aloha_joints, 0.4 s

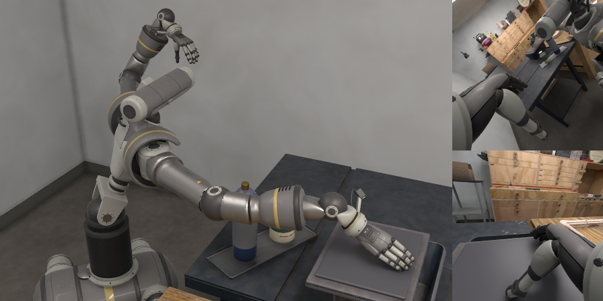R joints 123 78 -81 47 -109 44 -120, 678 -775 181, 62 6 -78, 23 -97 12, 81, tips 13 -19 99, 17 97 99, 3 98 101, -10 99 97, -23 94 81. L joints 125 84 -39 99 139 -105 -25, 443 363 377, 8 -20 -98, -36 91 -21, 81, tips 13 10 103, 18 -89 104, 3 -90 105, -11 -90 102, -24 -88 86. Torso joints 142. Camera -91 -1706 1049, 29 84 -45, 94 -33 -1
[2.190, 1.473, -0.686, 1.721, 2.417, -1.824, -0.433, 1.00, 0.013, 0.010, 0.103, 0.018, -0.089, 0.104, 0.003, -0.090, 0.105, -0.011, -0.090, 0.102, -0.024, -0.088, 0.086, 2.138, 1.357, -1.417, 0.827, -1.895, 0.767, -2.089, 1.00, 0.013, -0.019, 0.099, 0.017, 0.097, 0.099, 0.003, 0.098, 0.101, -0.010, 0.099, 0.097, -0.023, 0.094, 0.081, 0.142]

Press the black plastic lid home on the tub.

[2.192, 1.472, -0.685, 1.720, 2.417, -1.825, -0.431, 1.00, 0.013, 0.010, 0.103, 0.018, -0.089, 0.104, 0.003, -0.090, 0.105, -0.011, -0.090, 0.102, -0.024, -0.088, 0.086, 2.147, 1.576, -1.409, 1.234, -2.083, 0.848, -1.859, 1.00, 0.012, -0.019, 0.099, 0.017, 0.097, 0.100, 0.003, 0.098, 0.101, -0.014, 0.095, 0.099, -0.023, 0.095, 0.081, 0.142]
